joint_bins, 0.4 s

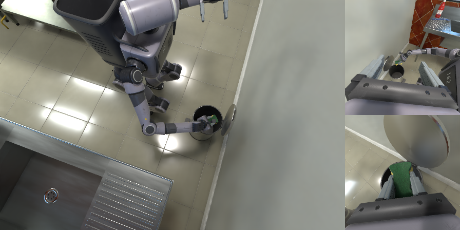R joints 34 41 -50 78 -101 39 -31, 549 -213 521, 46 54 -70, 70 -71 -9, 41. L joints 89 34 -25 117 -83 89 15, 356 91 1078, 39 -79 -47, -92 -38 -11, 94. Torso joints 140. Camera 387 -614 1742, -8 28 -96, 94 33 1

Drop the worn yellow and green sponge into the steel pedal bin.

118 89 116 80 115 93 104 103 128 128 128 128 128 128 128 255 128
